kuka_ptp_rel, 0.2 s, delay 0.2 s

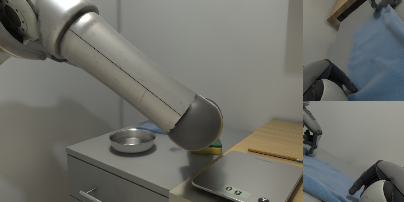R joints 58 48 -51 91 -140 14 -146, 729 -182 741, 33 42 -84, 88 18 44, 12, tips 13 22 105, 13 57 105, 5 36 63, -8 33 56, -18 33 50. L joints 104 15 -105 55 95 -30 -18, 794 8 733, 7 5 -100, -58 82 0, 11, tips 12 -23 104, 12 -57 105, 6 -36 62, -8 -34 55, -18 -33 50. Torso joints 146. Camera -64 -654 1046, 76 62 -20, 63 -77 0

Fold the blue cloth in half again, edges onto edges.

R: GRIP(12.1)
L: GRIP(2.4)
L: SET_thumb({thumb_x 0.0, thumb_y -2.6, thumb_z 0.0})
L: SET_index({index_x 0.5, index_y 3.9, index_z 0.2})
